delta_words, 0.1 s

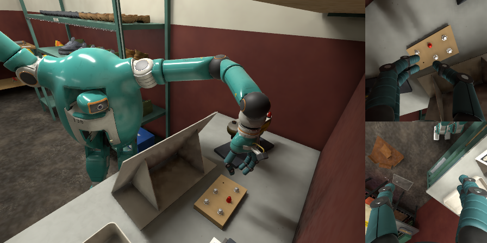R -673 133 438, 0 100 0, 100 0 7, 126, tips 0 -75 146, 12 74 147, -12 74 147. L 198 436 437, 0 100 0, -95 0 -31, 26, tips 0 22 145, 12 -21 147, -12 -21 147. Base. Camera 600, 2 51 86, 100 -4 0

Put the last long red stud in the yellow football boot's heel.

R right 0 L left 8 down 42 near 10 ccw 1 close 1t500500500m500500500
